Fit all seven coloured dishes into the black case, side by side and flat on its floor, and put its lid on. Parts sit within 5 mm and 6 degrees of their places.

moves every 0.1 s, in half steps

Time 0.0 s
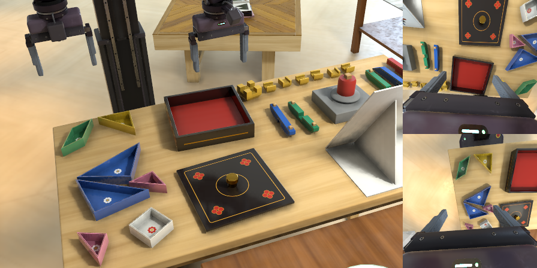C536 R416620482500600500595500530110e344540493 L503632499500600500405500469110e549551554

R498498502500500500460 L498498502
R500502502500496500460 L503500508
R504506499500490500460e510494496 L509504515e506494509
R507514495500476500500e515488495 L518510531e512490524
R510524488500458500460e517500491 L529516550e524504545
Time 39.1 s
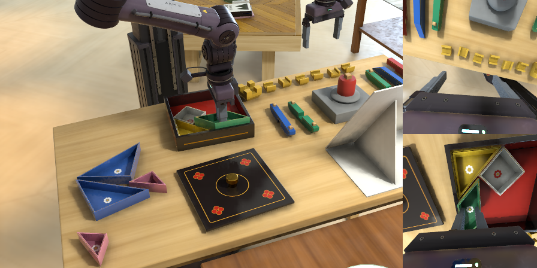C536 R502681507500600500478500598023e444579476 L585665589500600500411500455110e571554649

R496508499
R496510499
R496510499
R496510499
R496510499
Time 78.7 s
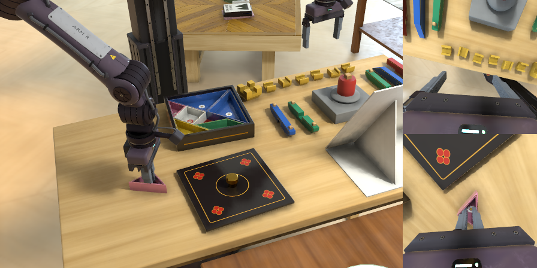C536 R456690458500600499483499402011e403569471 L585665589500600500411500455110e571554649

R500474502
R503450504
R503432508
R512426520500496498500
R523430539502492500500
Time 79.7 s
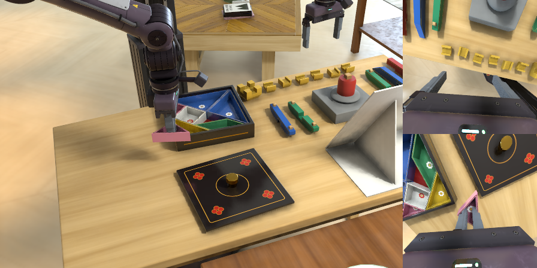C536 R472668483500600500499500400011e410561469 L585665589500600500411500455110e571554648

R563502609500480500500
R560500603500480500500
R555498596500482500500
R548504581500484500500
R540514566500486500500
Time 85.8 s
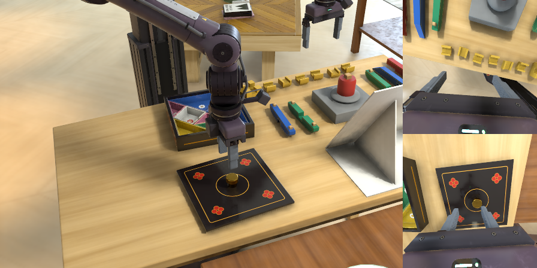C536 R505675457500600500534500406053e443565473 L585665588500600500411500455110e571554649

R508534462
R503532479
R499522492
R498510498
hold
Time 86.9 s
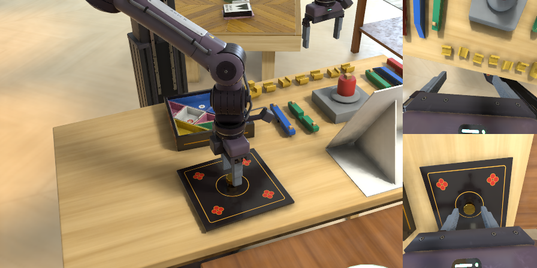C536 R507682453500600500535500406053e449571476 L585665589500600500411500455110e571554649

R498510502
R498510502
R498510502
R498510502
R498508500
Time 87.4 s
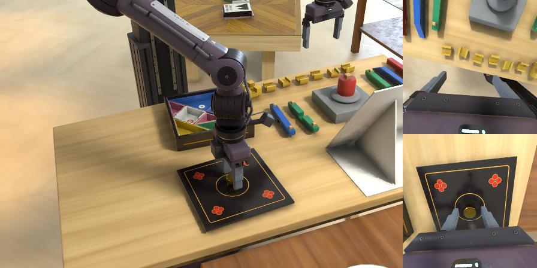C536 R507686453500600500535500406053e450573477 L585665588500600500411500455110e571554649

R496510501
R496510503
R498510502498498500465
R498508500
R496504503500500500500
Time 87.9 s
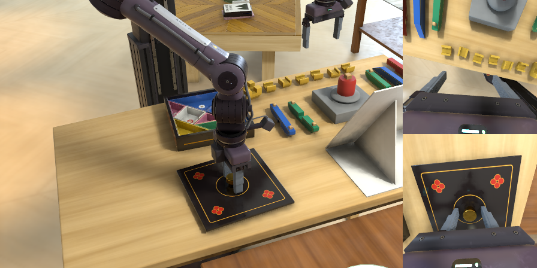C536 R507689453500600499536499407053e451575478 L585665589500600500411500455110e571554649

hold
hold
hold
R496496501
R496488501
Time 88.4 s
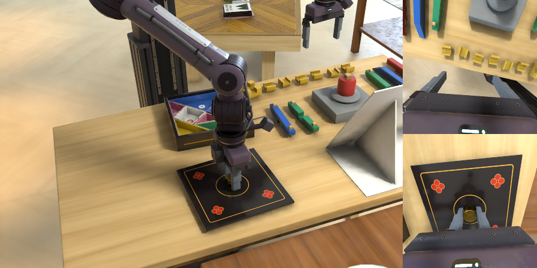C536 R507689453500600500536500407030e451575478 L585665588500600500411500455110e571554649

R496474503
R497446505
R493422509
R490416524500502498500
R486424547
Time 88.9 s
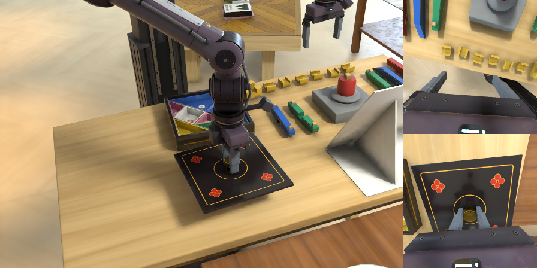C536 R506675456500600499535499406029e444565473 L585665588500600500411500455110e571554649

R481446578502504500500
R475468604502506502500e472482491
R471484617500506502500e483492495
R474490618500506500500e489504498
R476494620502506500500e498510500
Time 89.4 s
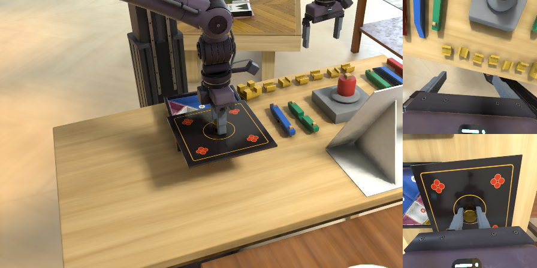C536 R500666483500600499530499405029e436561470 L585665589500600500411500455110e570554649

R474498618502506500500e511514504
R476498618500506500500
R479498613500504500500
R483504600502504500500
R486514586502504500500
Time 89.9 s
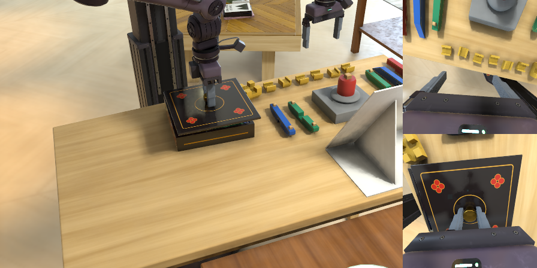C536 R494667514501600499524499403029e442566472 L585665589500600500411500455110e571554649

R486524559
R488530537500502500500
R489526520
R494516511
R497506505
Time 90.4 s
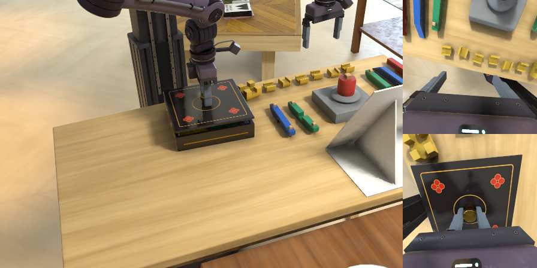C536 R492674524500600500523500403029e446573475 L585665588500600500411500455110e571554649

R496500503
hold
hold
hold
R498500500
R498506502
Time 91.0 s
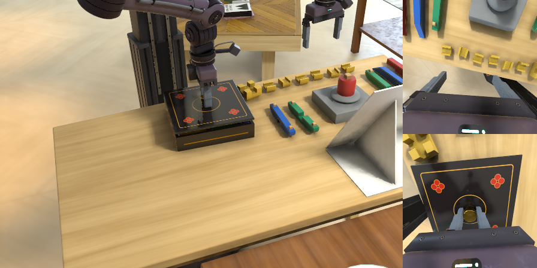C536 R492675524500600500523500403029e446574475 L585665588500600500411500455110e571554649

R496508503
R496506503
R498504500
R498506500
R498508502
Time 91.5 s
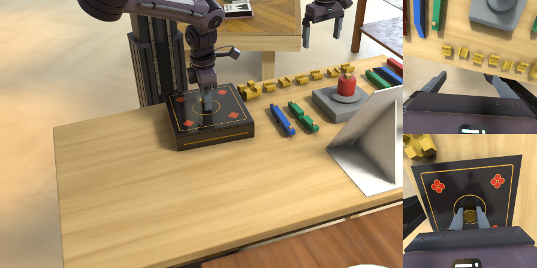C536 R492678524500600500523500403030e446575476 L585665589500600500411500455110e571554649

R498506502
hold
hold
R498496500
hold
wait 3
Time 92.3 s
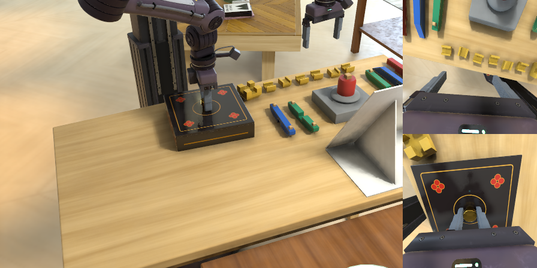C536 R492678524500600500523500403029e446575476 L585665588500600500411500455110e571554649

hold
hold
hold
R498498500500500500523
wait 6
R496500503
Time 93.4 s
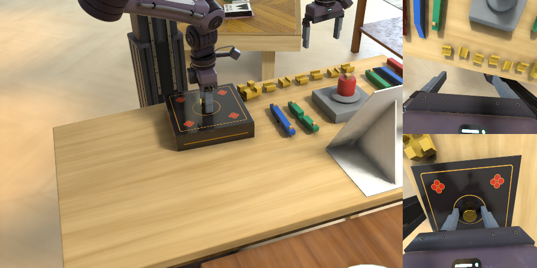C536 R492678524500600500523500403052e446575476 L585665589500600500411500455110e571554649

hold
R496494503
R496486503
R496464503
R497442507
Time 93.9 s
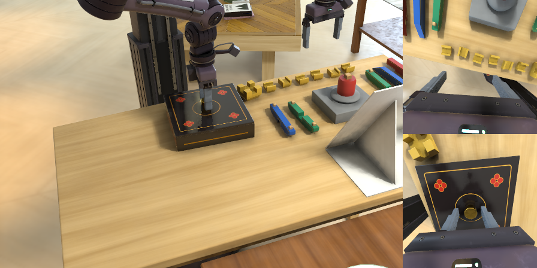C536 R492674525500600500523500403052e446573475 L585665588500600500411500455110e571554649

R489430518
R479428532e517444495
R477440541e531440503
R477458545e541446513
R483476533e530464511
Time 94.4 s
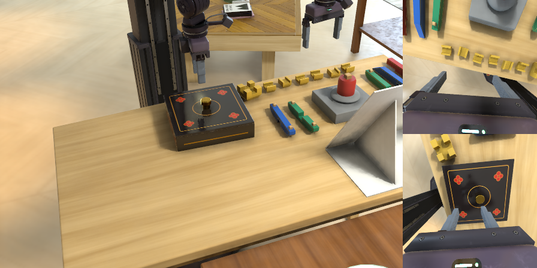C536 R487658533501600500523499403052e452560476 L585665589500600500411500455110e571554649

R489490518
R492496510
hold
hold
hold
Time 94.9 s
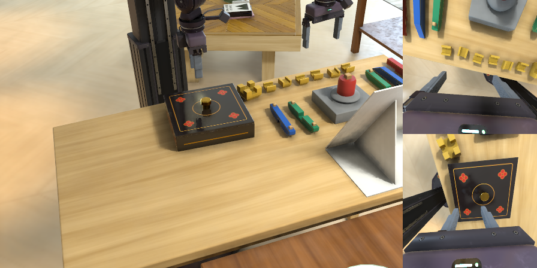C536 R486657535500600500523500403052e454558476 L585665588500600500411500455110e571554649

hold
hold
hold
hold
hold
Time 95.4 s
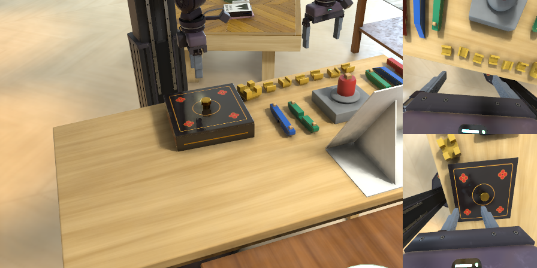C536 R486657536500600500523500403052e454558477 L585665589500600500411500455110e571554649

hold
hold
hold
hold
hold
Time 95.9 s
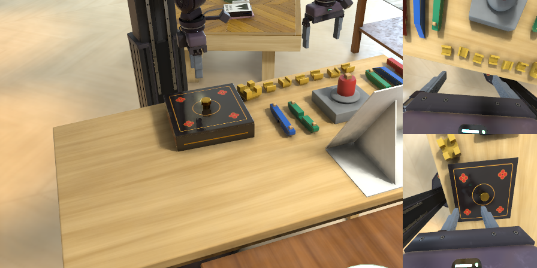C536 R486657535500600500523500403052e454558477 L585665589500600500411500455110e571554649

done
